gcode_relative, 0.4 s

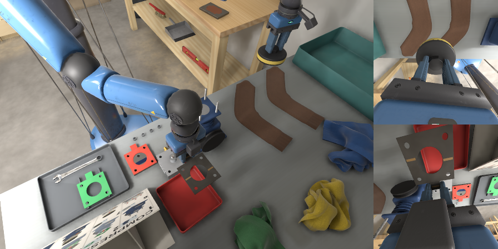R 613 -199 1012, 1 1 -100, -43 -90 -1, 23. L 688 298 1107, 0 0 -100, -60 -80 0, 36. Base. Camera 763 -446 1589, -29 49 -82, 86 51 0

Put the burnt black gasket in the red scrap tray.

T1 G91 G1 X7.2 Y-45.0 Z-68.6 A-0.3 B0.9 C0.5 S0.0
T2 G91 G1 X0.0 Y0.0 Z0.0 A0.0 B0.0 C0.0 S0.0
